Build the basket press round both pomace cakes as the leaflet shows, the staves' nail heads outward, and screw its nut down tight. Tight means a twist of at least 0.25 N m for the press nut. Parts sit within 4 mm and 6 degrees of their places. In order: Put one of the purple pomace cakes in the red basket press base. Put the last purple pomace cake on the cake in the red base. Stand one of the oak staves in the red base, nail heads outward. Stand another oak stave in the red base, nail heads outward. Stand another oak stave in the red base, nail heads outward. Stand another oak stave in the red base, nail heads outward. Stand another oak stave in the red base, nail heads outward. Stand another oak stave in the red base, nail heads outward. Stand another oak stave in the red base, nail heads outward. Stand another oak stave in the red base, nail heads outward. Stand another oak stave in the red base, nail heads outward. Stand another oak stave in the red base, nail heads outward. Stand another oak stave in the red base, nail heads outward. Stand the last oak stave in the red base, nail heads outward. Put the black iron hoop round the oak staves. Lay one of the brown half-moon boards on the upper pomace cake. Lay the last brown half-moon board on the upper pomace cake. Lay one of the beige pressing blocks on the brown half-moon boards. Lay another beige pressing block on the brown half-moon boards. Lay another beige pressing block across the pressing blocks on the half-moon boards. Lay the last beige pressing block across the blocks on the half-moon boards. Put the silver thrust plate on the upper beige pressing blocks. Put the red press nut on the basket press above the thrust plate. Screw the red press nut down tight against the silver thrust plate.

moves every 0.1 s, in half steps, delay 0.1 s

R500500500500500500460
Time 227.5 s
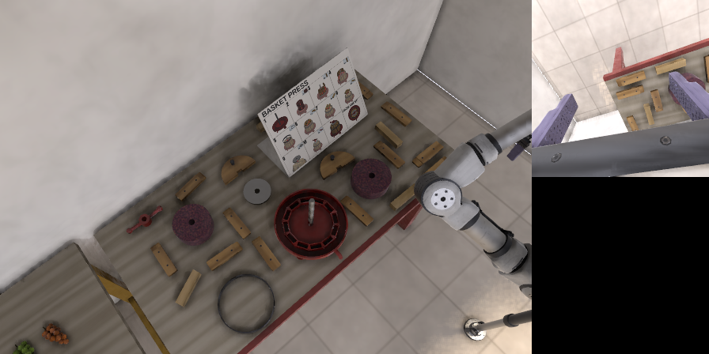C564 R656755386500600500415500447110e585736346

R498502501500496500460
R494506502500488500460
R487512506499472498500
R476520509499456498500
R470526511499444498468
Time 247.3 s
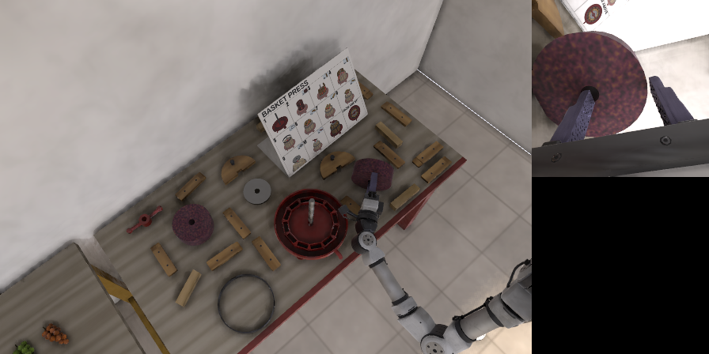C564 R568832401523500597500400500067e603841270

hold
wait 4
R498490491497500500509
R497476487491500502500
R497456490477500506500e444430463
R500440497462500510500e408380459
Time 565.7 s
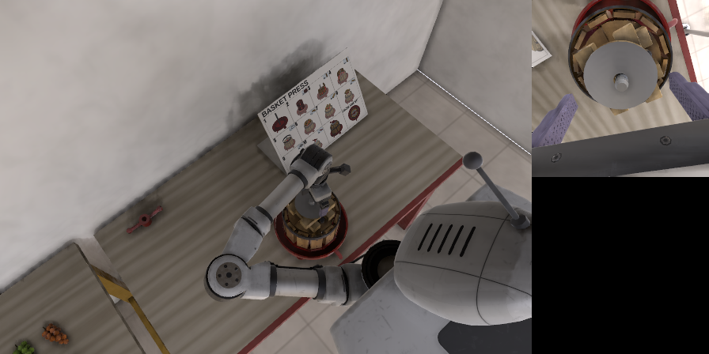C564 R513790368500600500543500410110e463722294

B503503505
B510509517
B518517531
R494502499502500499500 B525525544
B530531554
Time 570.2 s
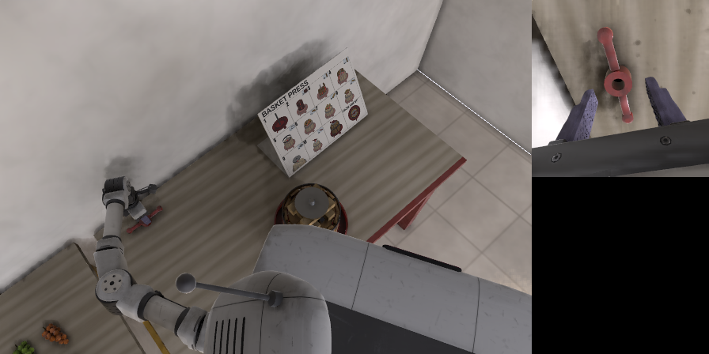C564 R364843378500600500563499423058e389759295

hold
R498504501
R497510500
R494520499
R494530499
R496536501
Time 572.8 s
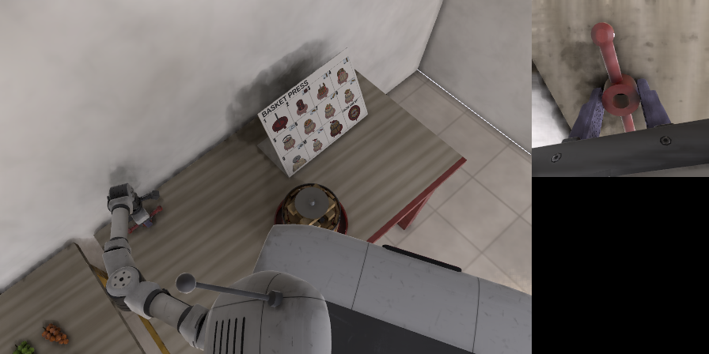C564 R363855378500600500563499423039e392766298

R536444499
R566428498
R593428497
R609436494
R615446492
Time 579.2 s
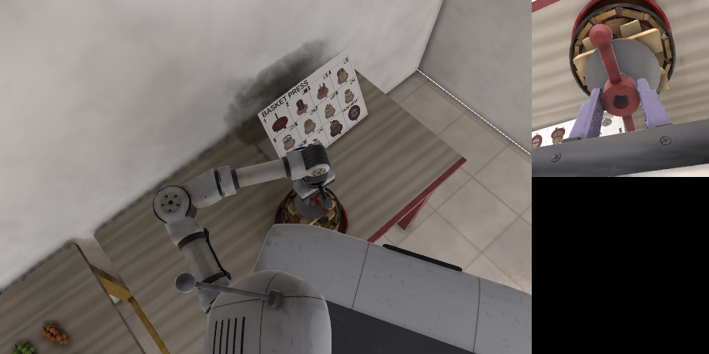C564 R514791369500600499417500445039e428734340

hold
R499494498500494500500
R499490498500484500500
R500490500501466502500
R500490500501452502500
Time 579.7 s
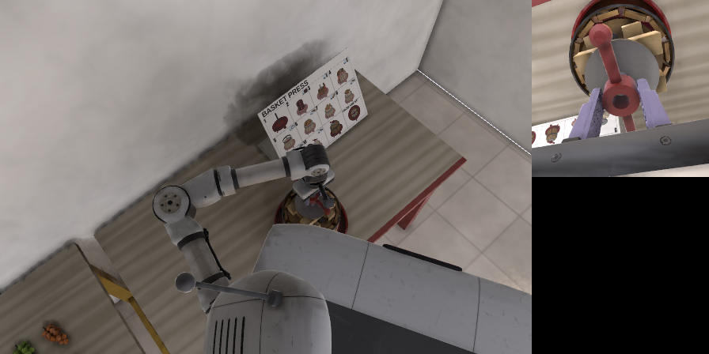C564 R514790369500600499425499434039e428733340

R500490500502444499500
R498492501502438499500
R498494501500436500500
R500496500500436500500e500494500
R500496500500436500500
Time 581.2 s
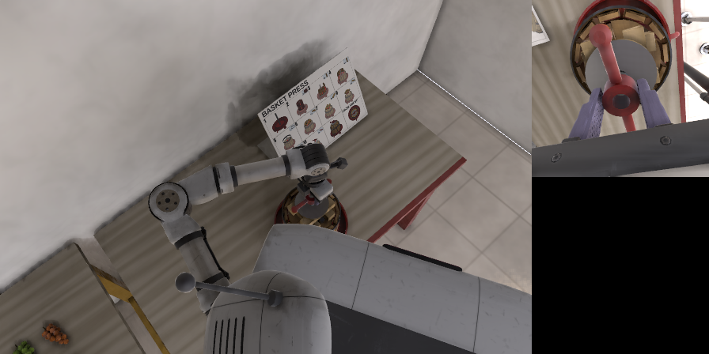C564 R512788368500600501562500421039e428724338

hold
hold
hold
R502502499
R502506499499500498500
R502508499
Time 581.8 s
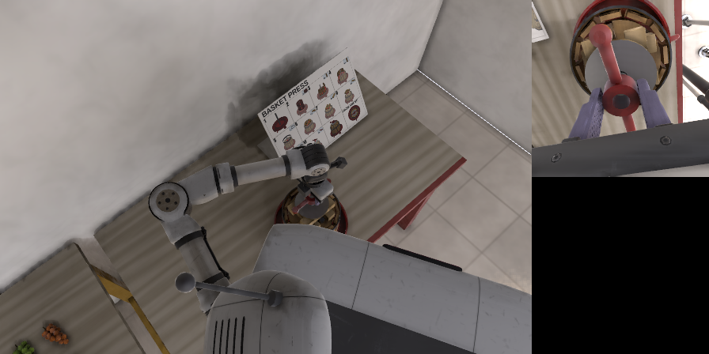C564 R512789368501600500564500423039e428724338

R500508500
R500506500
R500506500
R500508500
R502508499
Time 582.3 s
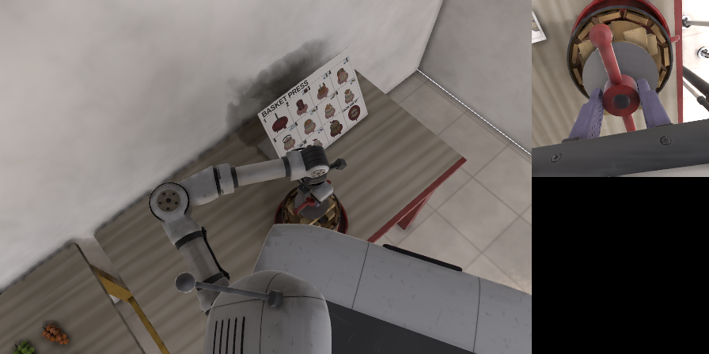C564 R513791368501600500564499423040e428726339

R500498500
R500496500
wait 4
R500494500500508500500
R500494500500546500500
R498494501500588500500
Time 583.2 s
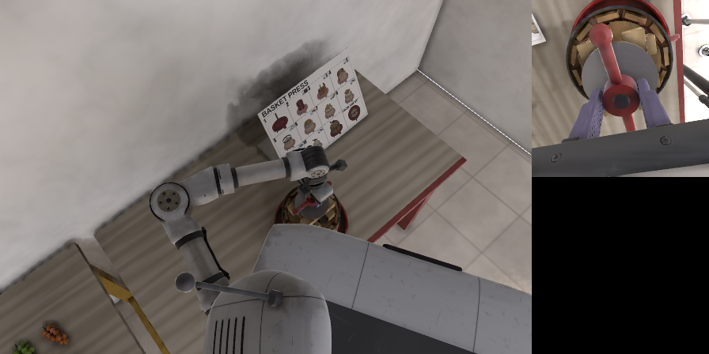C564 R513791368501600500551499414039e428726339

R498494501500608500500
R498494504501610502500
R498494504501610502500
R497494505500610500500
R498492507502610499500
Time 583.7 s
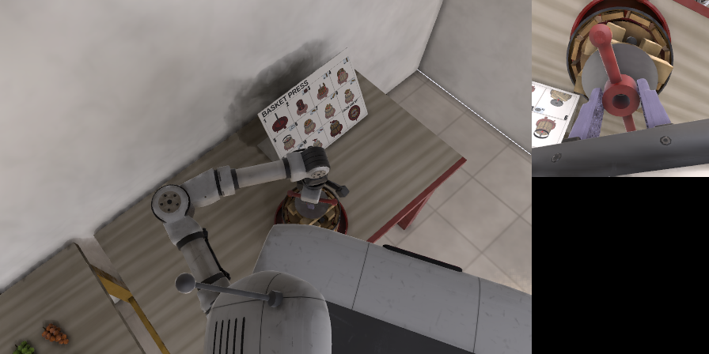C564 R513791368501600499462499407039e427731340

R498492507503602500500
R499492508503564500500
R499492508503522500500
R499492508503504500500
hold
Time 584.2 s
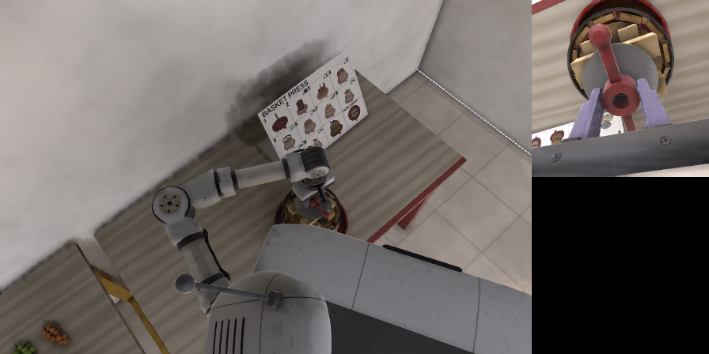C564 R514792367500600498416499445039e427734340

hold
R500498500500500500500
hold
hold
hold
R500500500500500500515
R500500500500500500510
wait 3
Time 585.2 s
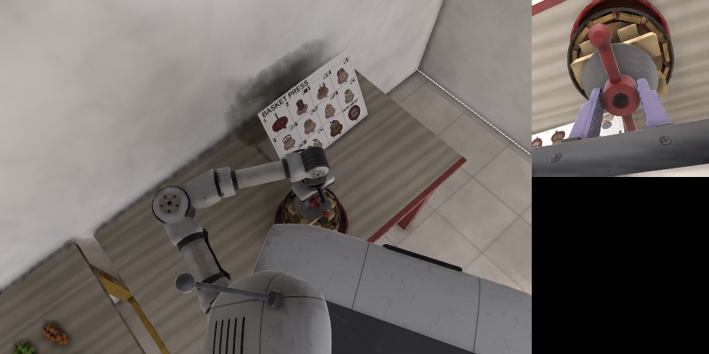C564 R514792367500600498416499446049e427734340

hold
R500500500
R501492504
R500480510503498500500
R499470508
R499466506503500500500
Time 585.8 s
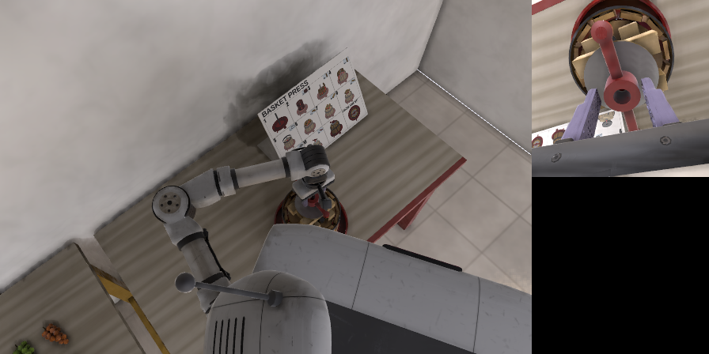C564 R514789369500600499416500445049e427732340

R500474503
R498484501
R498492501
hold
hold
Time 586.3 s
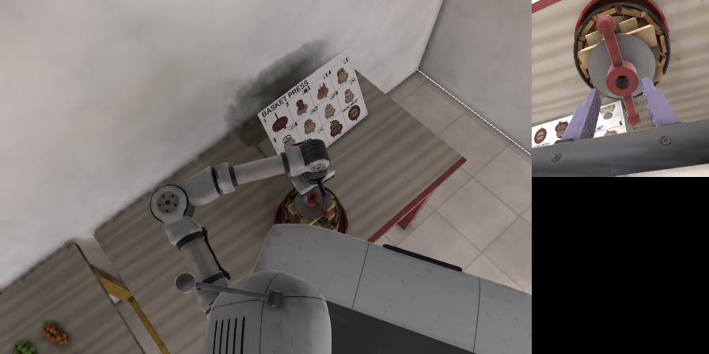C564 R513784369500600500416500445049e427730339

R496500498501500502460
R492500493500500500460
R485500484500500500460
R478500479
R473502476500500500463
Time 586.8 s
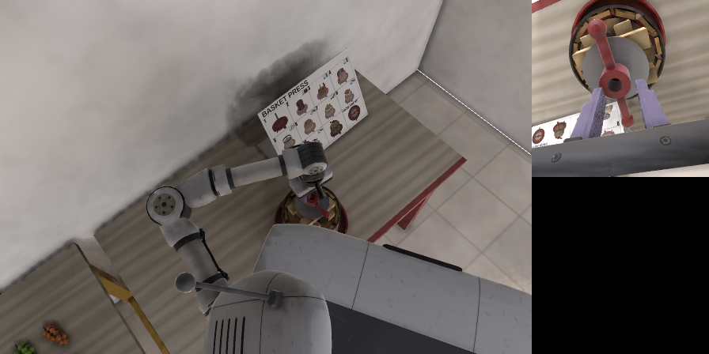C564 R511784367500600501416500445030e425729338

R470506475
R473514489
R477520506
R482524519
R490522526
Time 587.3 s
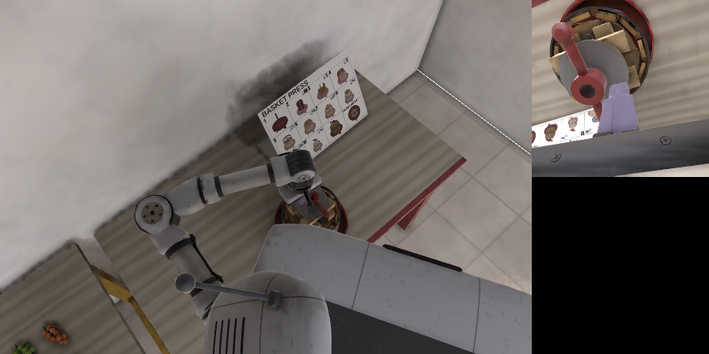C564 R503788365500600501416500445000e418732333

R496516527
R498510523
R498504517
R499500511
hold
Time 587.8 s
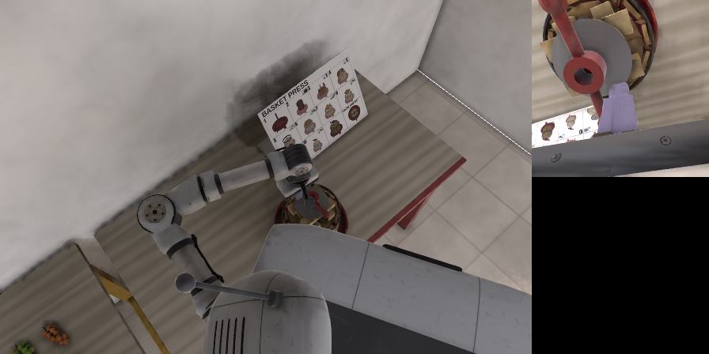C564 R503790371500600500416500445000e419733334

hold
hold
R503502510498500501500
R510504522
R522506534
R536506538499500498500
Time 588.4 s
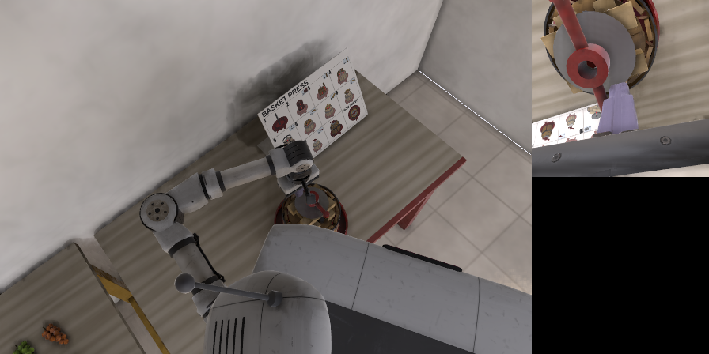C564 R504791374499600500416499445000e423733337

R559504532
R578502514
R580500481
R565500450
R535500425
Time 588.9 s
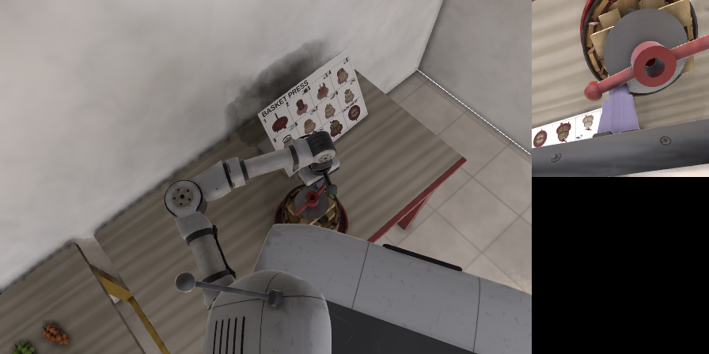C564 R521792376500600499416499445000e437733345

R505500417
R473502422
R444502437
R425502468e429508460
R419502499e432512457
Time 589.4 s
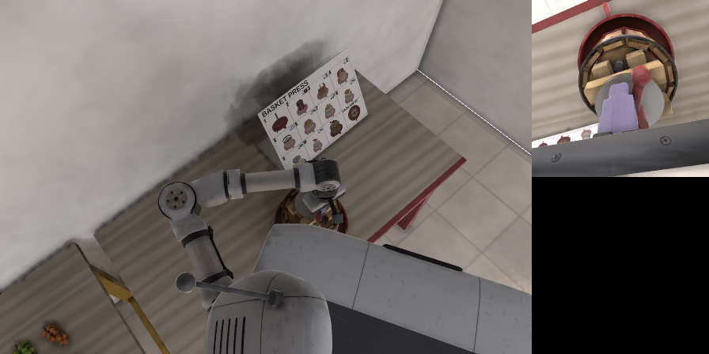C564 R516792357500600500416500445000e425733338

R427502534
R441502558
R471502575
R504502582
R540502575
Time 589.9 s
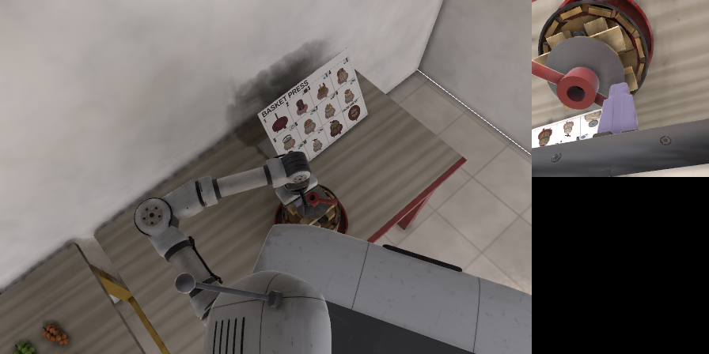C564 R502792370500600499416500445000e420735335

R567502557
R580502525
R581502491
R566502454
R546502427
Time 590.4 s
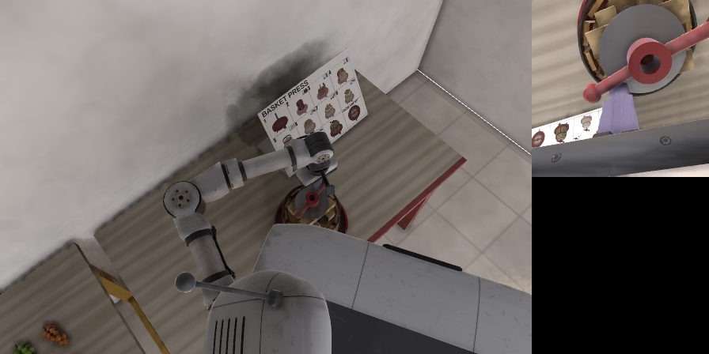C564 R520793377500600499416499445000e436734345

R515502416
R481500420
R448498436
R428498458
R418500491e428510455
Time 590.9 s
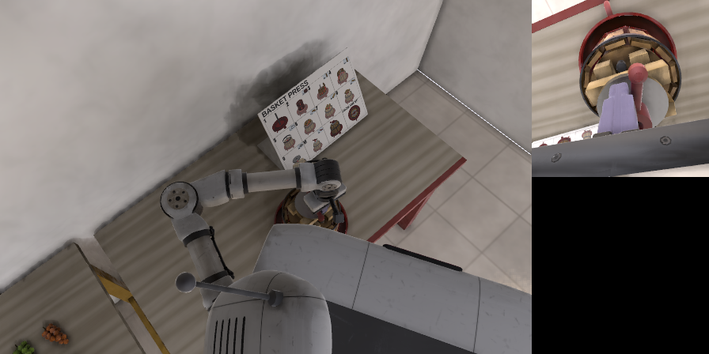C564 R517793358500600500416500445000e425733339

R421502523
R439502555
R461502575
R497502582
R529502577
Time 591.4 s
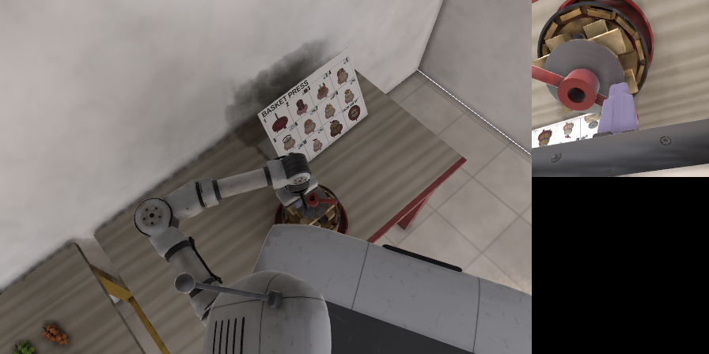C564 R501793369500600499416500445000e419736335

R559500557501500502500
R578500532
R583500497
R576502464
R554500436
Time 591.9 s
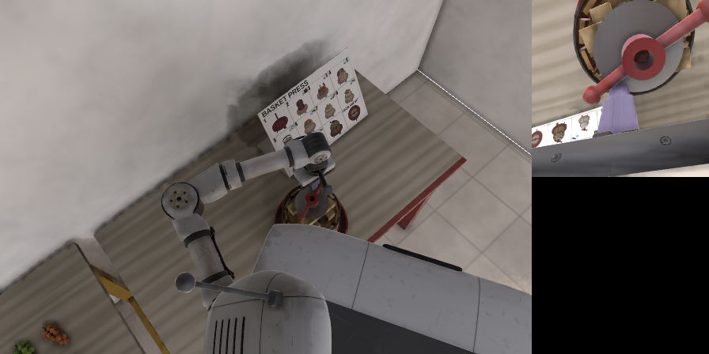C564 R519794377499600499416499445000e436735345

R527500419
R492500417
R459502427
R433502452e431508463
R418502481
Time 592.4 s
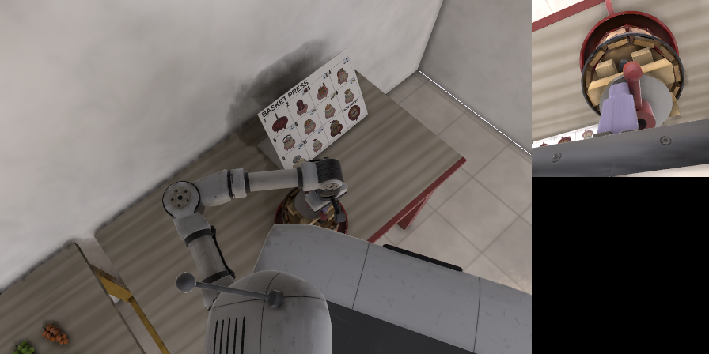C564 R518794358500600500416500445000e427734340

R420502519
R434502548
R461502570
R490500583
R526500580
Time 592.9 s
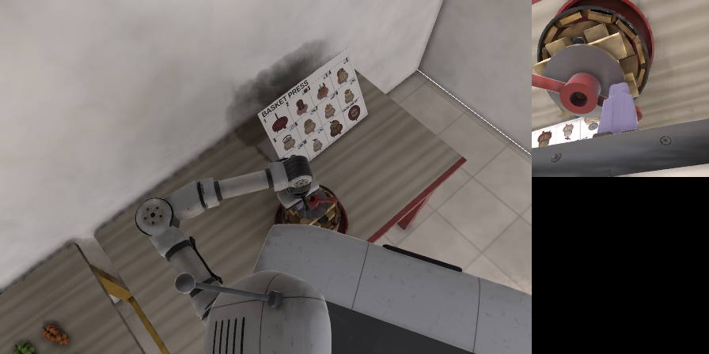C564 R502794368500600499416500445000e419736335

R554502564
R573504533
R579502503
R566500480
R544500469
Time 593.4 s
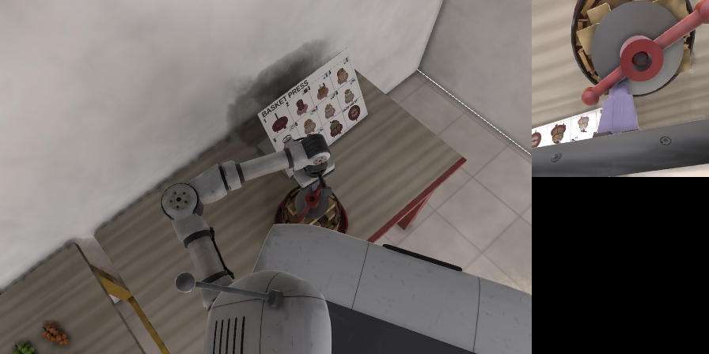C564 R518795378500600499416499445000e435736344

R524502473
R512502483
hold
hold
hold
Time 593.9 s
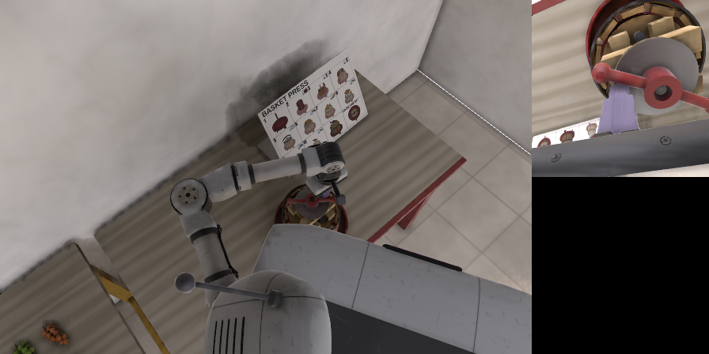C564 R523795373500600499416499445000e437736345

R500500497
R499500493
R500500490
R500500490
R501500489
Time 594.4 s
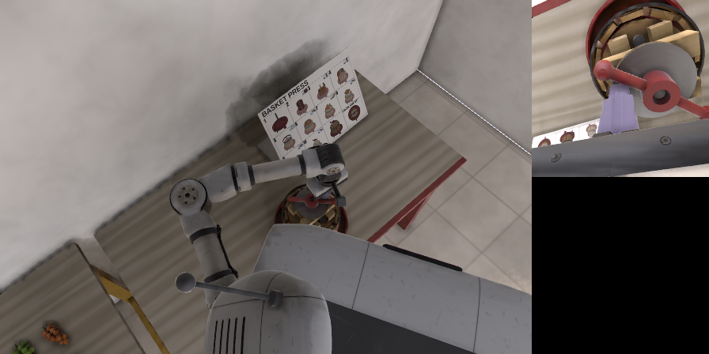C564 R523795372500600499416500445000e436736345

R501500489
R501500489
R501500489
R501500489
R501500489
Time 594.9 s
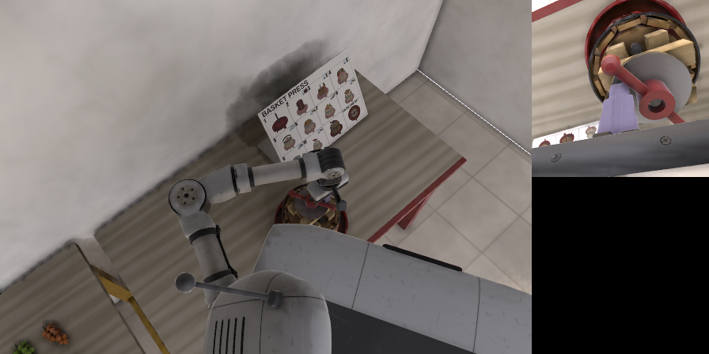C564 R523795368500600500416500445000e436735345

R501500489
R498500488
R498500488
R498500488
R498500488
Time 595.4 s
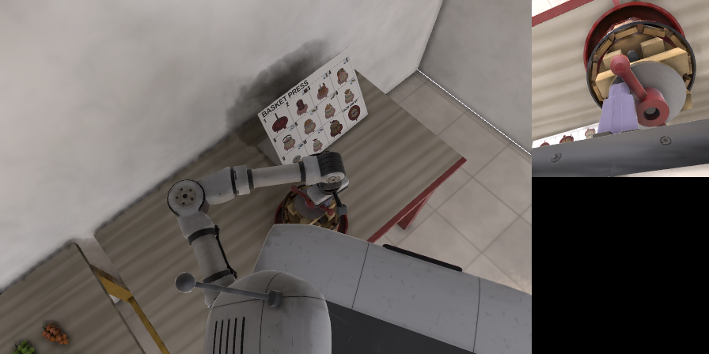C564 R523795365500600500416500445000e435735344

R496500488
R496500488
R497500490
R495500491
R492500491
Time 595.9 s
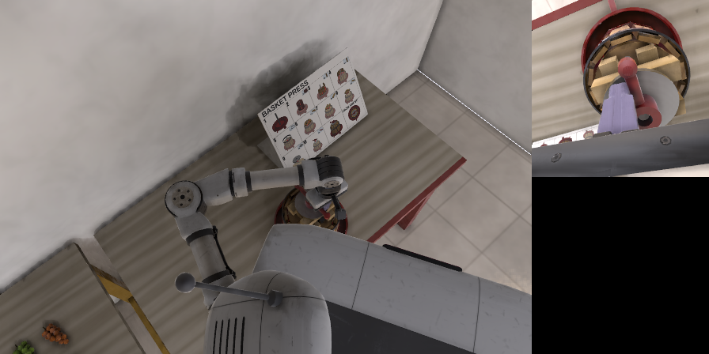C564 R522795363500600500416500445000e433735344

R491500489
R492500491
R492500491
R492500491
R491500492
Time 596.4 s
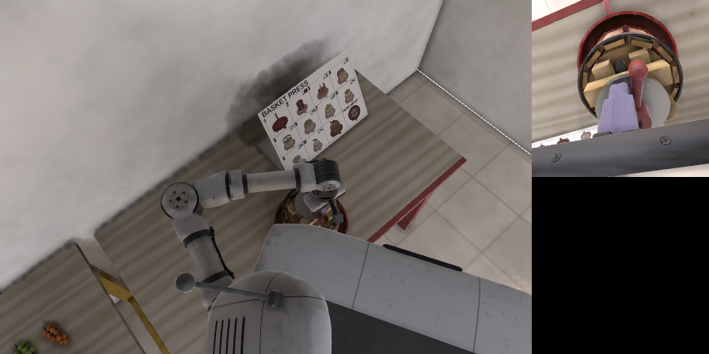C564 R520795360500600499416500445000e431735342

R489500493
R491500495
R492500493
R491500495
R491502495e485508494
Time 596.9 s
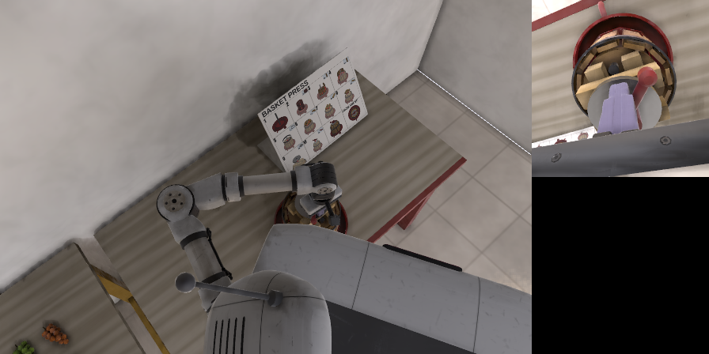C564 R518795359500600499416500445000e429735341

R489502496
R489500496
R490500498
R490500498
R487500497
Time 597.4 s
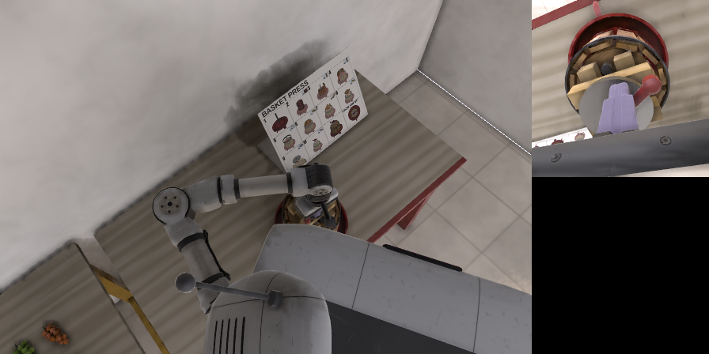C564 R515795358500600499416500445000e426736340

R487500497
R489500499
R489500499
R489500499
R488500502
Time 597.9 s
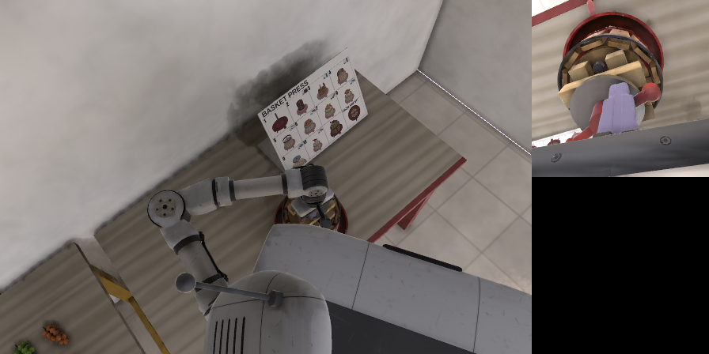C564 R512796357500600499416500445000e423736338

R487500503
R487500503
R488500502
R490500503
R490500503
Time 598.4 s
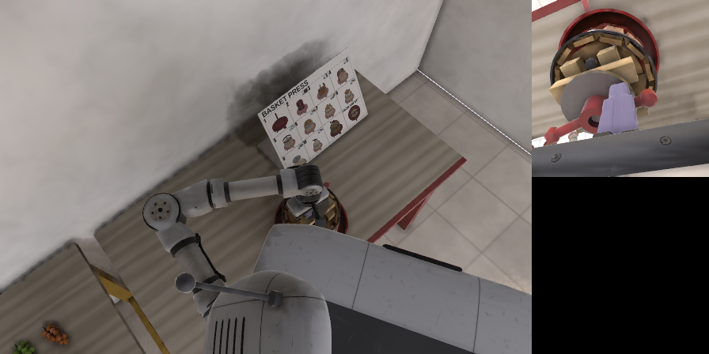C564 R509796358500600499416500445000e421736336

R489500506
R489500506
R491500508
R491500508
R490502510
